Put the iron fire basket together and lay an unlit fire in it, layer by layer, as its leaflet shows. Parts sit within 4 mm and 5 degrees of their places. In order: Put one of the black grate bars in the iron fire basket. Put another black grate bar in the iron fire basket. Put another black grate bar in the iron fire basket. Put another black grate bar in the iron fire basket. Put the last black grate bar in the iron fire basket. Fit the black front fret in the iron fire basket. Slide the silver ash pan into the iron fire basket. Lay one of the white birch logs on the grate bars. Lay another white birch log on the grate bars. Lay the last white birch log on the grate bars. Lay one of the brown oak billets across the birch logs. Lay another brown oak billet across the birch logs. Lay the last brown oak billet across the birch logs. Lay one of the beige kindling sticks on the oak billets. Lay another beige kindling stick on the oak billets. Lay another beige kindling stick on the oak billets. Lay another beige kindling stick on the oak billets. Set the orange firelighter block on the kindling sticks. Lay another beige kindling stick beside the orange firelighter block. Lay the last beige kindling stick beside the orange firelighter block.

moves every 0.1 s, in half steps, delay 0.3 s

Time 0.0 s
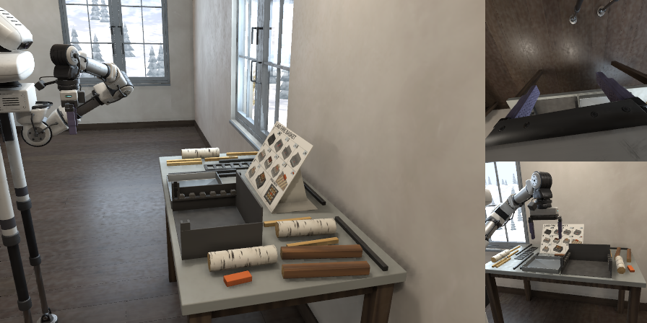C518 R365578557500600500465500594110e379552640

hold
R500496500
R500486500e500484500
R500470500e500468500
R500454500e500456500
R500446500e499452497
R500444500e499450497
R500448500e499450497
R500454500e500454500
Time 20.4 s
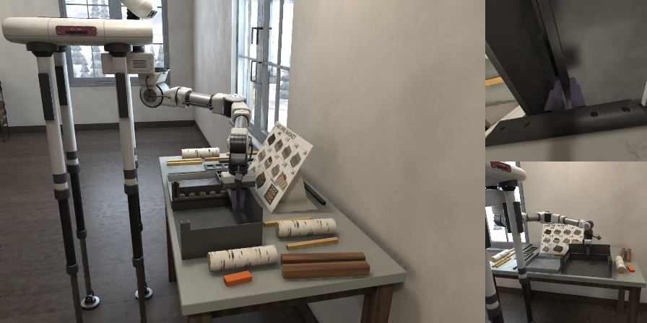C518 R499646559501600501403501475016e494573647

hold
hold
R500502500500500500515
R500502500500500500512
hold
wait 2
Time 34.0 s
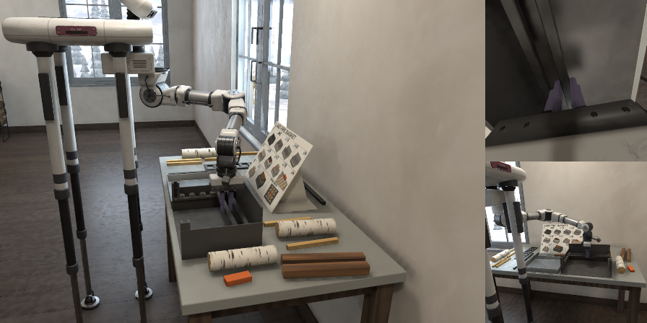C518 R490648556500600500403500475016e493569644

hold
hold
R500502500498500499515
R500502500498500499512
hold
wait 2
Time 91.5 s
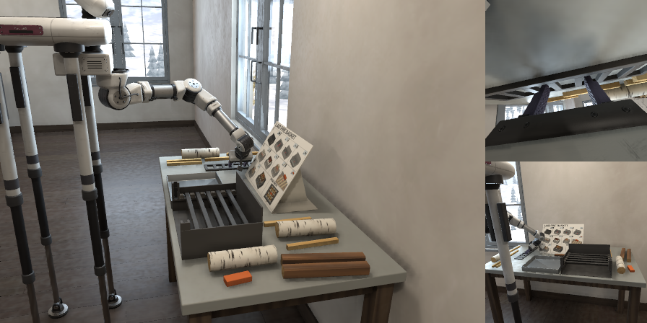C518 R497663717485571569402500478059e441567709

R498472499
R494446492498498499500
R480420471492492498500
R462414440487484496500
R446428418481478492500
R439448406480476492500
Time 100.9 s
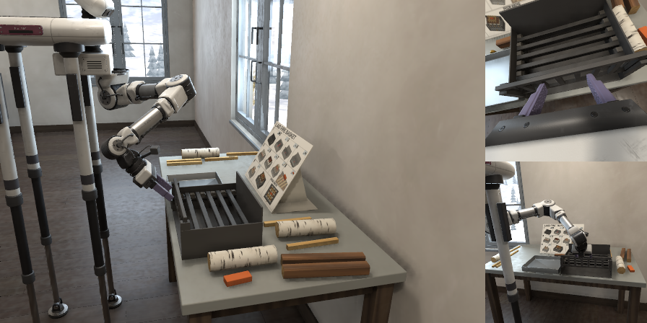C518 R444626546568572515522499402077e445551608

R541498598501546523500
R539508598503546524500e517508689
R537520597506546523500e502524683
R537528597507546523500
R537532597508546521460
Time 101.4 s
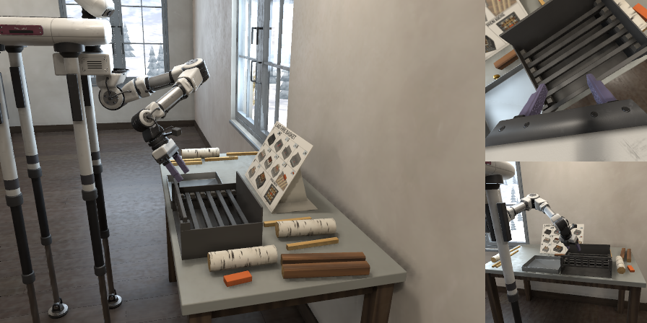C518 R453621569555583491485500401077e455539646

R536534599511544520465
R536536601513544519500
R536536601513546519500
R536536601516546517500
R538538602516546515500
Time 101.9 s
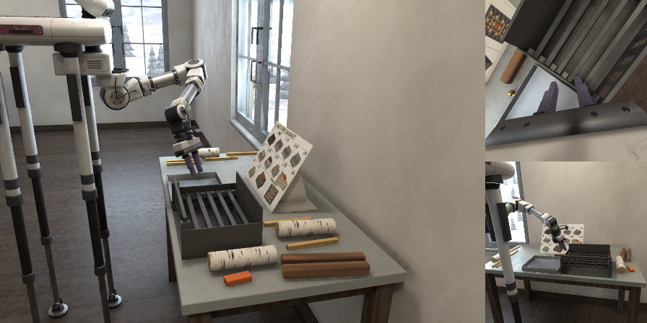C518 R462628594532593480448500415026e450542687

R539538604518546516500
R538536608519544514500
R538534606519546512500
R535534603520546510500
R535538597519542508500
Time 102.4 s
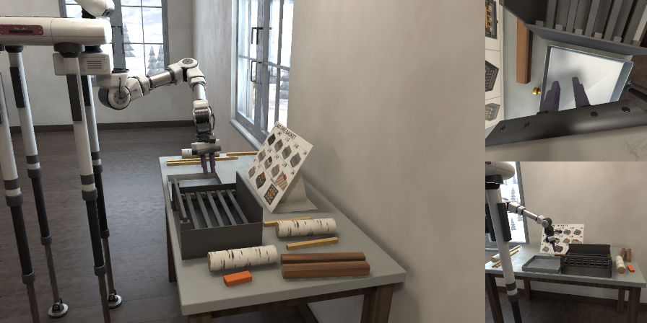C518 R471637620511598485419500441025e439543706

R530544587517536505500
R520546558511524504500
R510542528508512500500
R504526508504504499500
hold
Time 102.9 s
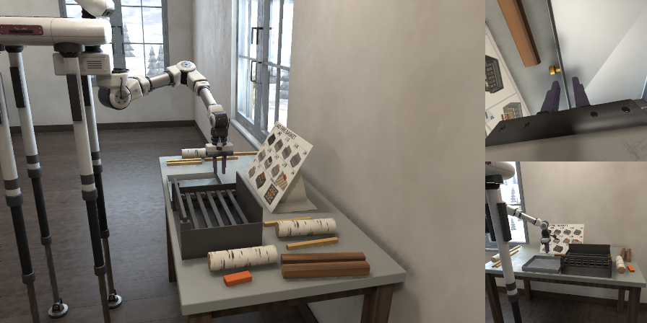C518 R479647644500600498404500472025e435547713

hold
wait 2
R500516500
R500534500
R498546499
R500546500
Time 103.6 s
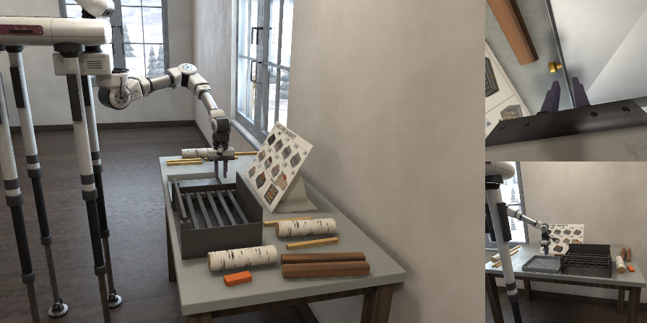C518 R480651646500600500403500475025e437550712

R500540500
R500532500
R500520500
hold
hold
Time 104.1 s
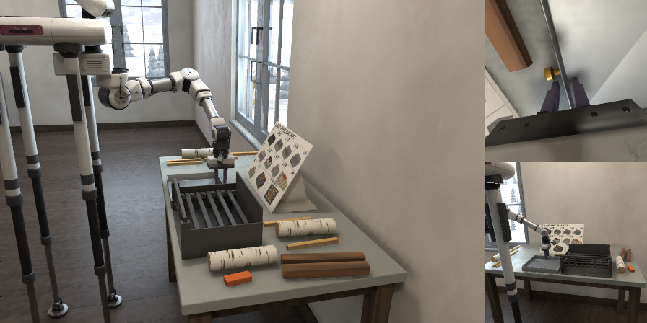C518 R480661646500600500403500475025e439556711

R500502500500500500475
hold
hold
hold
hold
hold
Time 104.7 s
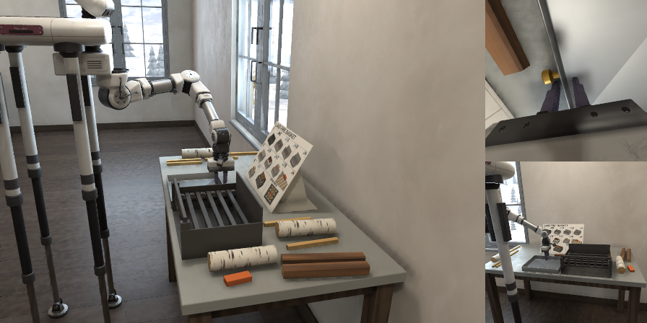C518 R480663646500600500403500475021e439557711

R500502500
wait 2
R501488498502500492500
R503474499502500486500
R504460499504500480500
R506458500503500482500
R506462502502500488500
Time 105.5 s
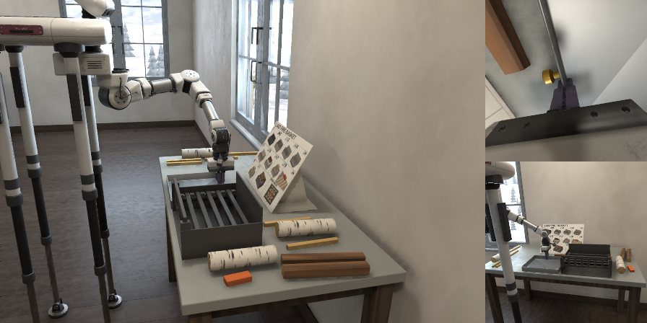C518 R480662646502600501403502475003e439557711

R502470501
R498480499
hold
R496488499498500508500
R496490499495500509500
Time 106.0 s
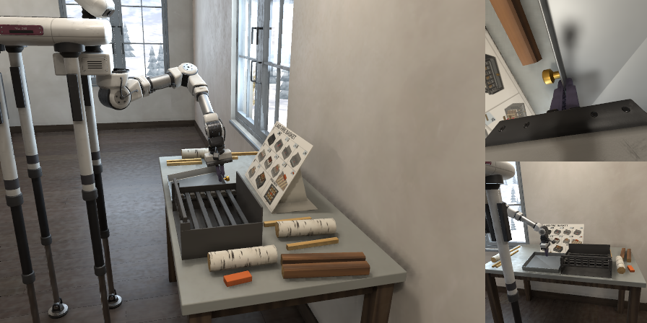C518 R481655646515599504404515476003e437549712

R498492499495500509500
R496496499
hold
R497494497496500507500
hold
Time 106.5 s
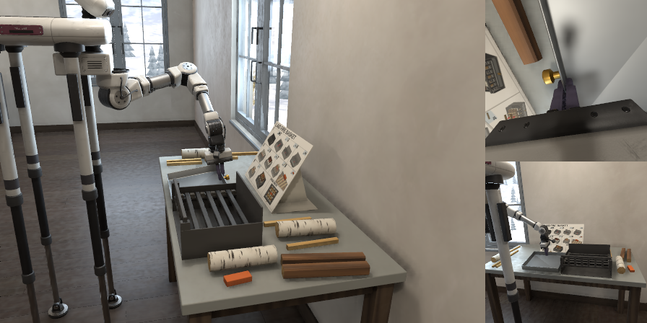C518 R481654646513599503404513476003e436548712

hold
hold
R496496499498500508500
R496490501
R497466501
R499434502
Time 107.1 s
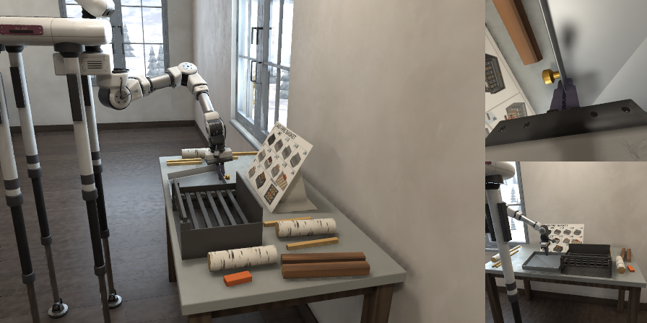C518 R481654646513599503404513476003e436548712

R497402501
R495384503e465452518
R496376499e463470526
R494378494497504503500e468496528
R481392473497518501500e480498519
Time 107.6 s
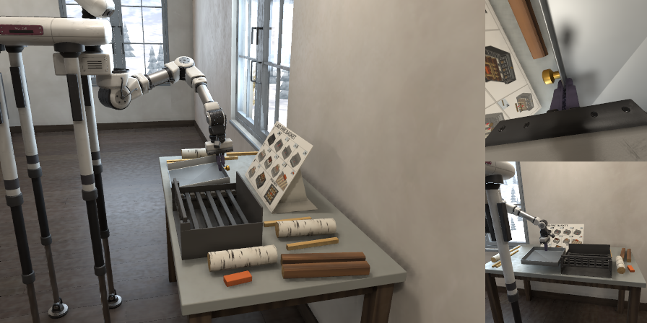C518 R481640646511599503404512476003e433542713

R467410450498534499500e497514510
R455438430497546497500e513518493
R451462422496552499500e519512487
R447478421496556499500e521502479
R446482418496556499500e528504471
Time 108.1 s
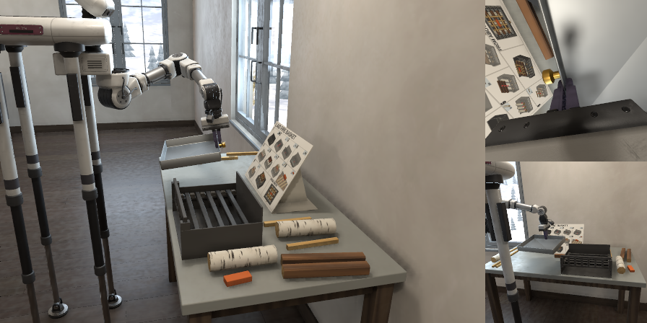C518 R477614640514599501401514492003e427538718

R444482418494554498500e528506469
R448480419494554500500e530504465
R450480424496556501500e530506463
R450480426496556501500e531508459
R447482427496554499500e534510458
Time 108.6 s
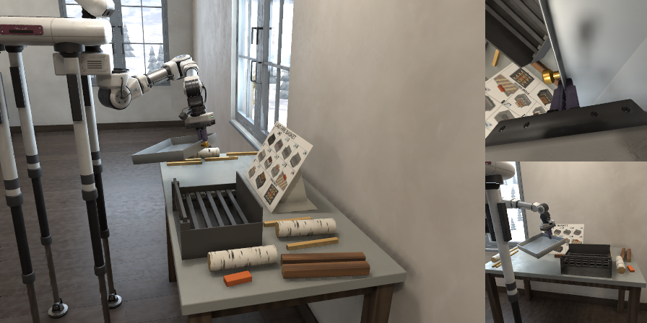C518 R464609619519598490411522539003e432539713

R443484426494554500500e536512452
R442486423496556501500e538512445
R443484422496556501500e538512438
R442484423496554501500e537512436
R443484426496554501500e535512433
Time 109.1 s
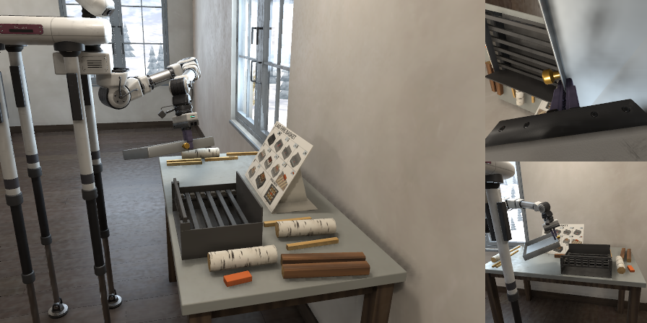C518 R452606600516596476441529576003e440541705

R441484427495554503500e534514431
R441482427495556503500e531516426
R441480427495554503500e529514419
R441480425496554501500e528514408
R443478422496554501500e526514401
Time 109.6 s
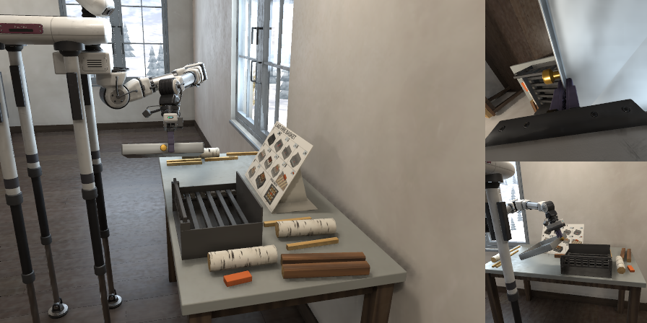C518 R438603580504593464485536592003e449545691

R442478423497556501500e522516396
R443478426497554503500e517516397
R442478430495554503500e511516397
R440480431495554503500e506516393
R439482433497554503500e499516387
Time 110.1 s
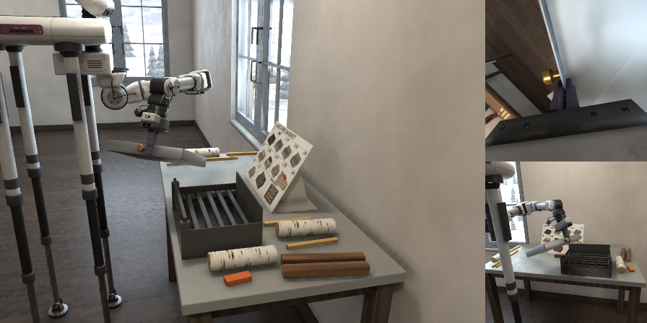C518 R423599560485591461531542585003e456551672

R442482432497554503500e494514383
R443484432497554501500e488512383
R444488430497554501500e480510381
R444502430497554503500e471516376
R447530435497550503500e469528390
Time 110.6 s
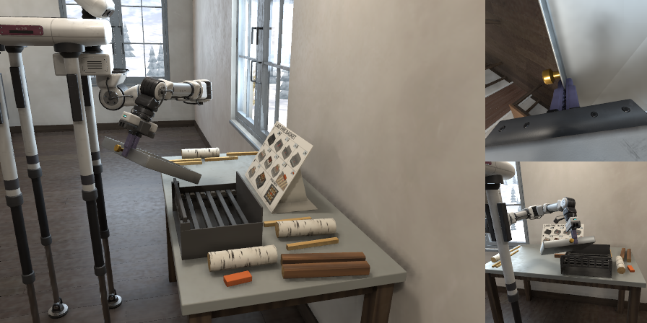C518 R408595542463587468565549558003e459558648

R452564445499542502500e466538401
R470594468501526498500e475548438
R491610489503512497500e485550468
R504610501e494546494
R505602504e494538494
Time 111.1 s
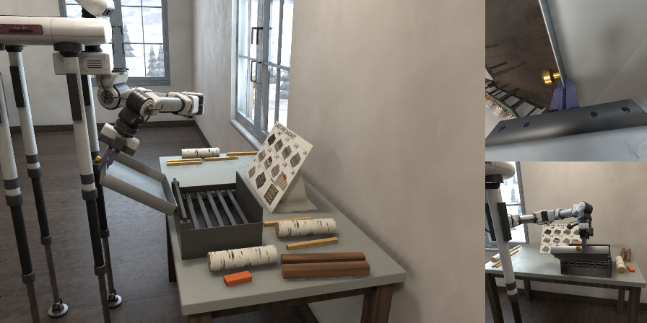C518 R395603525448584484581554522003e453567621

R501580503e493526489
R501554503e493514487
R502524501e494502486
Re497492489
Re499488491
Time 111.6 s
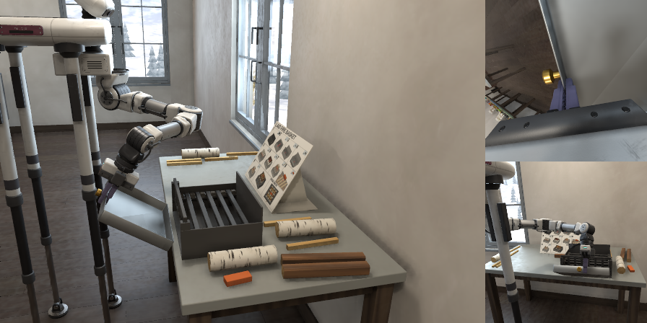C518 R394629524447584486581555520003e451580619

R503494503502500492500e499488491
R503494503505500491500e497488489
R501496503505500489500
hold
hold
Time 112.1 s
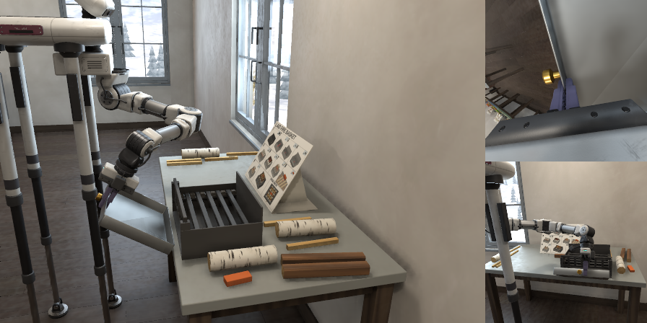C518 R394631524449585486582553520003e451582619

R501494503504500495500
hold
R502494501504500493500
hold
hold
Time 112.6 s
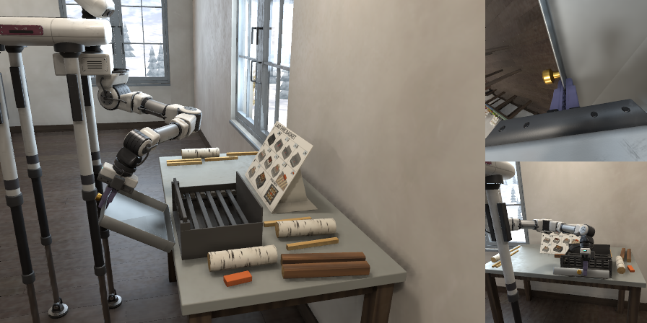C518 R394631524451586487583551521003e450581618

R517500505
R533502508504500495500
R551502512
R554504515504500493500
R550520515507500485500
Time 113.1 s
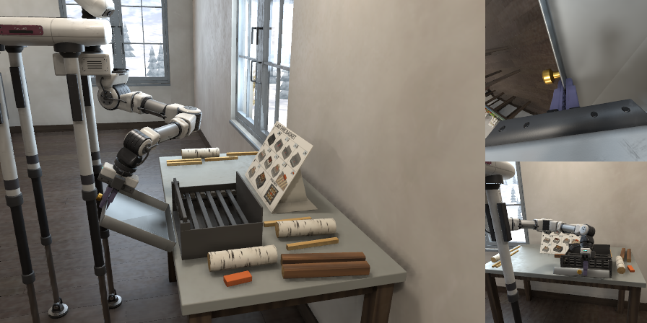C518 R396632525451587487584550521003e450581618

R540542514510500476500
R529560509511500466500
R525568506512500462500
R533566508512500460500
R549558511511500464500
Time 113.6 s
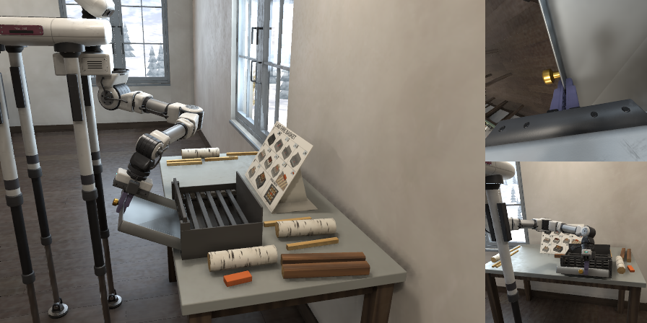C518 R407638528459591491588542523003e452580622

R564546516509500469500
R573536521508500475500
R575526521506500481500
R573520521505500483500
R562516517505500485500
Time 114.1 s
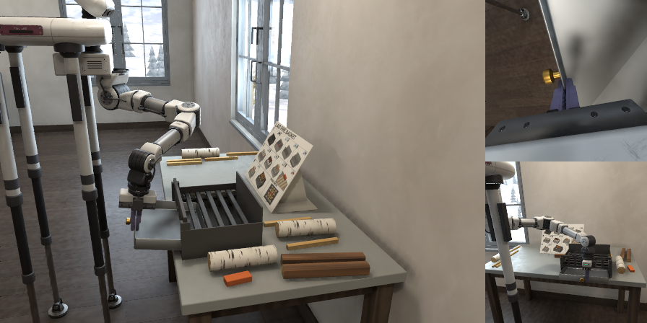C518 R418654530486599497596514525003e450577617

R548518513507500485500
R535516509507500485500
R525518508502500492523
R513510506
R505504504501500498500
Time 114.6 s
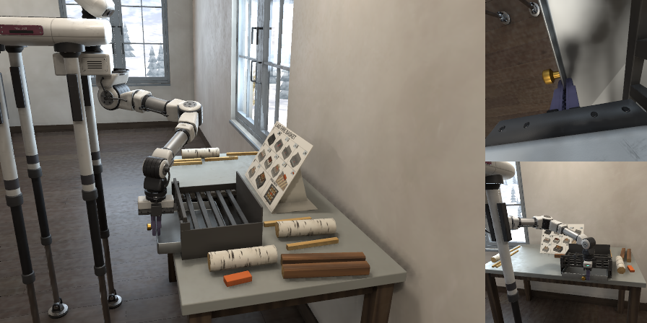C518 R433661534497600500597503525003e452577620

hold
hold
hold
hold
hold
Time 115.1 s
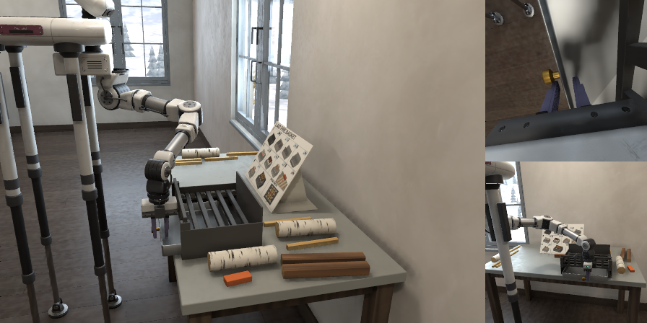C518 R436662535500600501597500525026e452577620

R497474501
R493450502500498500500
R476440495498492499500
R458454487494484498500
R461474490489468495500
R478488495483450493540
R493496502482440490540
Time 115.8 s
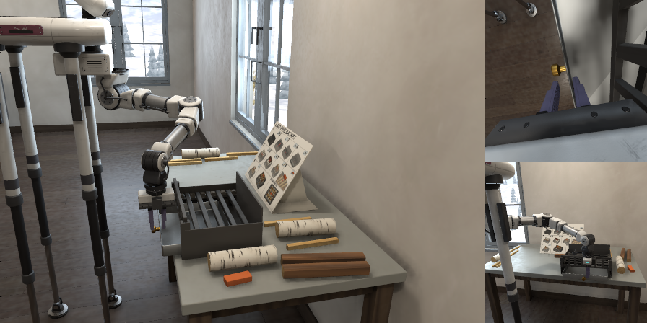C518 R433654535500600500596500528026e453573621

R496498505483440488540e506500514
R496500505483440486540
R496500505484440485540
R498498506486438483533
R496498507487438481500
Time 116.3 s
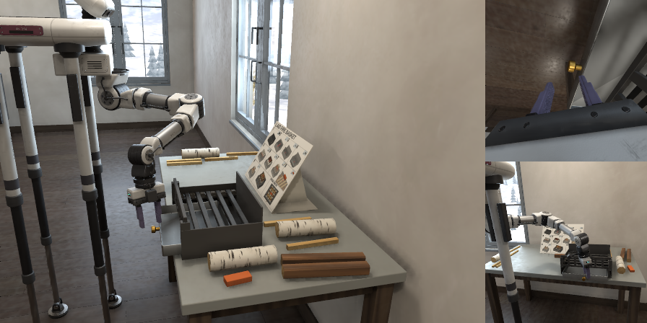C518 R428651534511599488575499566056e453570622

R495498509489438480500e485510468
R496498511492440479500
R496498511496440480500
R496500511498438479500
R496500513501438477500
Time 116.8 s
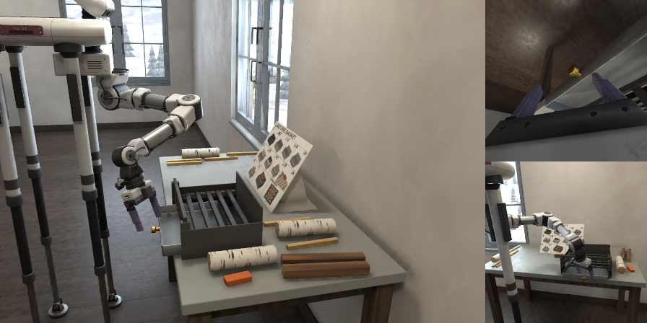C518 R428650536533594490530500595096e452571619

R495508515503444478500
R503532511500462485500
R513554506500480492500
R527552506
R535532509
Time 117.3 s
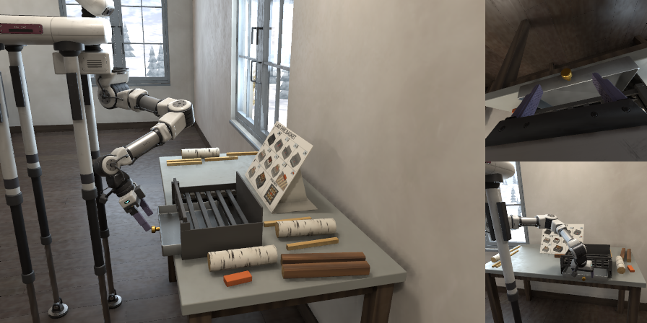C518 R427652539550586511480500598096e445574606

R546512512
R552504514
R562502515e523496534
R562500515e521498534
R553498512
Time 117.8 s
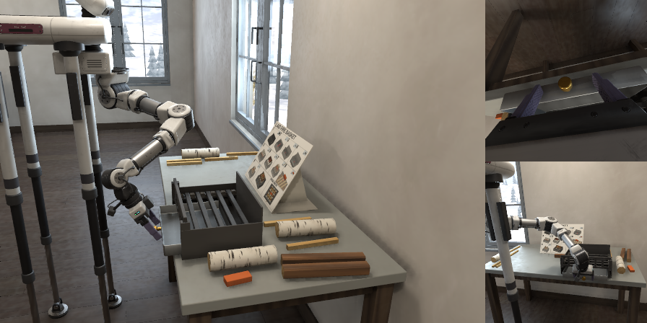C518 R434660542551585513475500597096e445578607

R543496509
R529498507
R523498507
hold
hold
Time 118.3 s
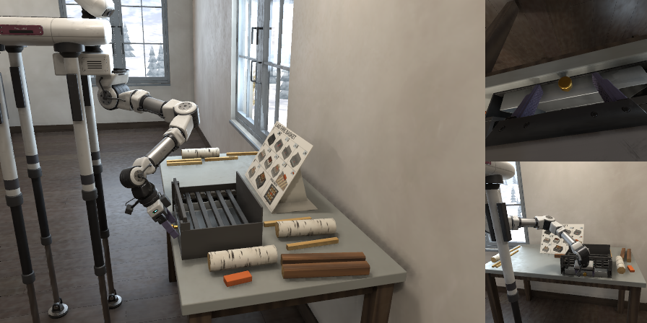C518 R447660545551585513475500597096e449577614

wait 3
R483482495
R465458491
R468422490
R485396493
R499382502
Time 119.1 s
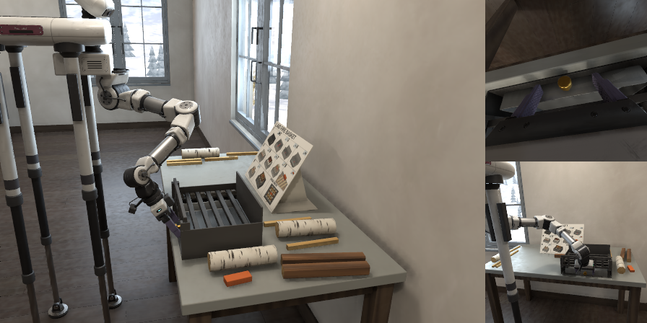C518 R449659545551585513475500597096e450576615

R501384511499496502500
R501396536499486502500e508420528
R499410563501476504500e505396539
R501436592500464506500e511416560
R504462610498454508468
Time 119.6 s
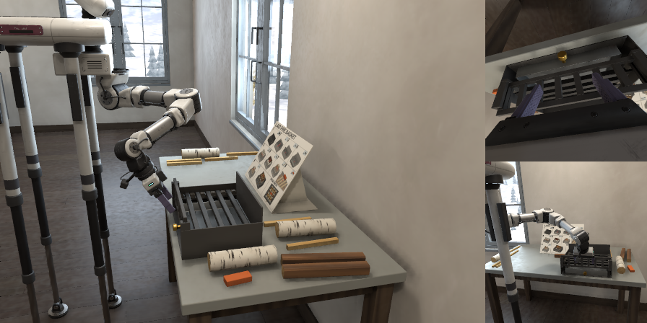C518 R444634545551585513475500597096e451562617

R505486619495448509500e520468590
R505496621495448509500e513460592
R502504622496448507500e512470598
R501508624496448507500
R500514623493448508500
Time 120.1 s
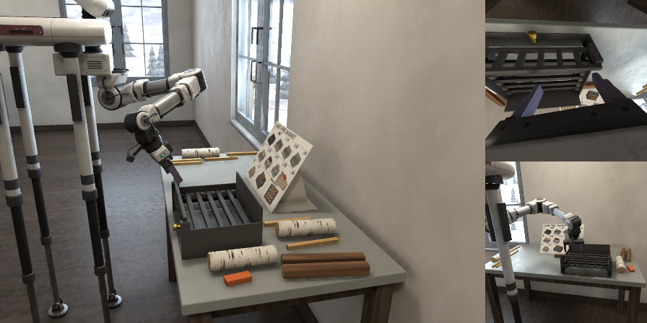C518 R445620567541588525446501584096e454546633

R500516623494448506500
R500514621494448506500
R505512621492448504500
R506512617492448504500
R506516615491450503500e459520638
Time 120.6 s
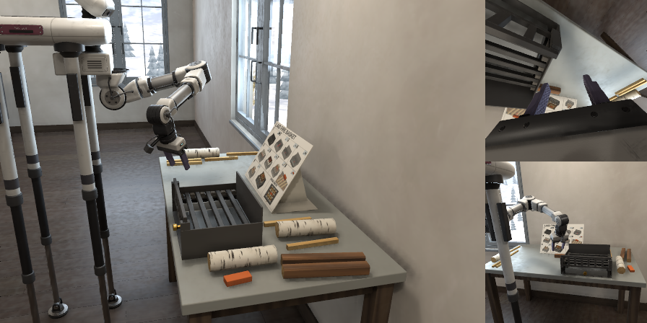C518 R445622598522591534415500553064e456542660

R504518616491450501500e448528641
R503522620491450501500
R505520621492448500500
R505518621492448500500
R505514619492450500500
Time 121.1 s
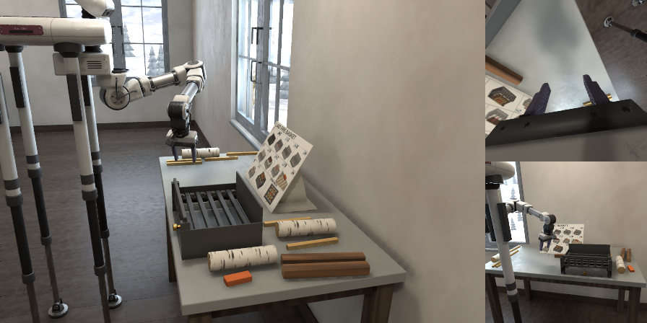C518 R445625627504594533401500511064e447545695

R505512619492450498500
R504512616492450498500
R503514612493450496500
R504518614493450496500
R506520617493450496500
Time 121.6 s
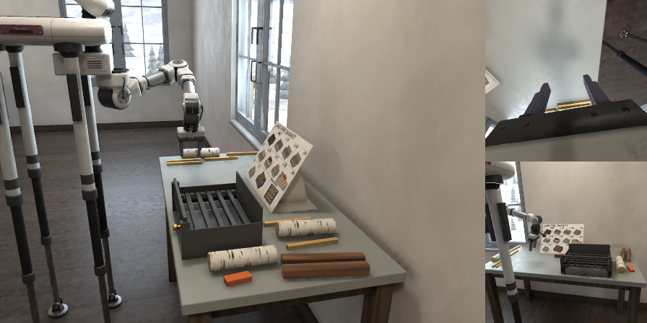C518 R446630657491597524406500467064e422546725

R507516619494450494500
R508512617495450494500e400512532
R508512616496450492500e409516524
R511514614496450492500
R508516616496450492500
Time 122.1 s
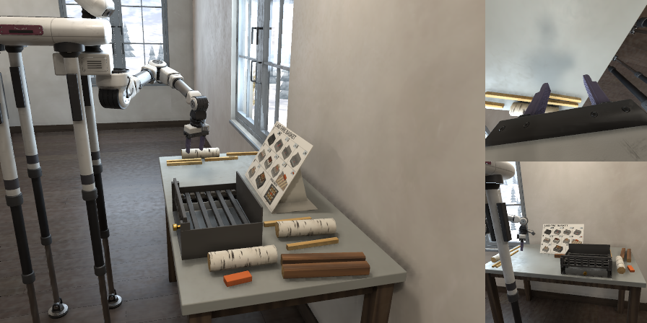C518 R447634687487598512429499430064e394547739

R508514616497450491500
R508512616499450491500
R511512614499450491500
R511512614499450491500
R509514612501450490500
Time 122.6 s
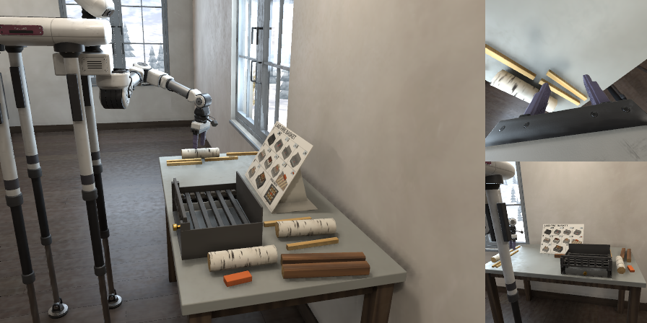C518 R449637716490599503466499406064e374551743

R511522606501452490500
R514532596502458492500
R513538567502472494500
R506538533501486496500
R501524509
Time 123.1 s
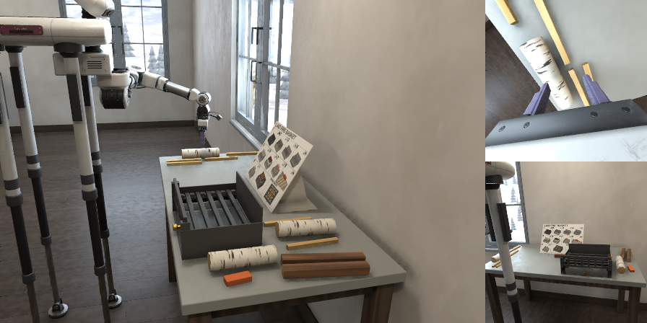C518 R451641744497600499508499400064e366556744

R501508503
R502500501502500501500
hold
hold
hold
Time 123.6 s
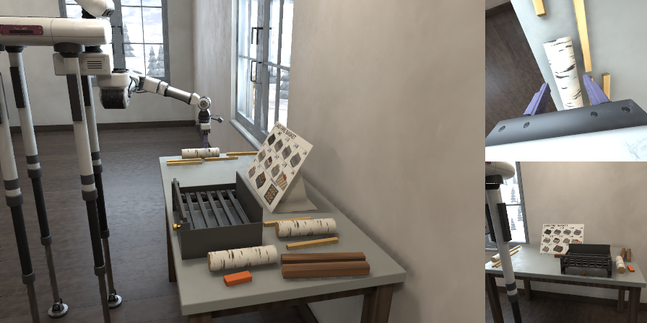C518 R452648753500600499522499402064e367561745

R483510495
R469522492
R468534494
R482542499
R490546499e496530501
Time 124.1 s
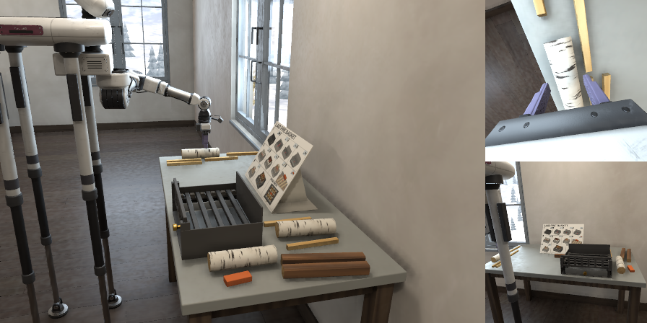C518 R452648753500600500522500402064e366561745

R492546498
R496538499
R498528499
R498516499
hold
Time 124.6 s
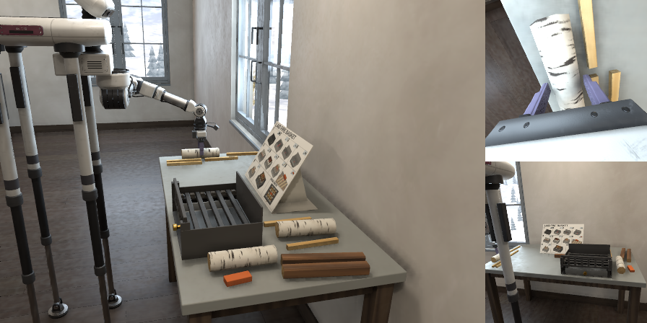C518 R447659752500600500522500402064e363566745

hold
R500500500500500500475
hold
hold
hold
hold
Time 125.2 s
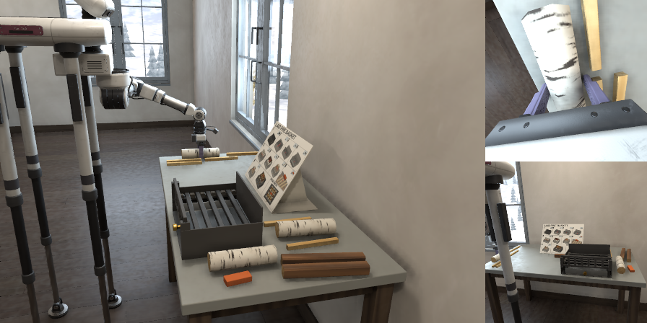C518 R446662752500600500522500402064e363569745

hold
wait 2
R501474496
R502446488
R507426463
R512428433
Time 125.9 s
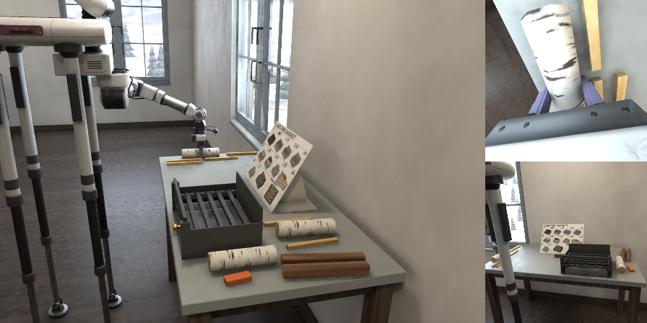C518 R446662752500600500522500402052e363569745

R519444405
R519462393
R516472388
R515470390500498500500e529490501
R515470390e538492499
